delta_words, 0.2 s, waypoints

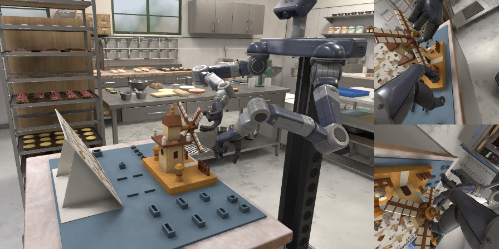R 55 328 1137, -88 18 -45, 47 49 -73, 47, tips 15 16 124, 24 78 126, 6 78 125, -10 40 65, -21 39 59. L 159 428 1000, 0 100 0, 80 0 -61, 45, tips 15 -17 124, 24 -76 125, 6 -77 126, -10 -40 66, -21 -39 59. Base. Camera 1448, 0 28 96, 100 -1 0

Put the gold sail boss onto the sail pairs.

R right 23 up 5 away 13 open 1t500500500i500501500m500500500r500500501l501500500 L right 0 open 1t500500500i500499500m500500500r500500500l500500500 B500500500
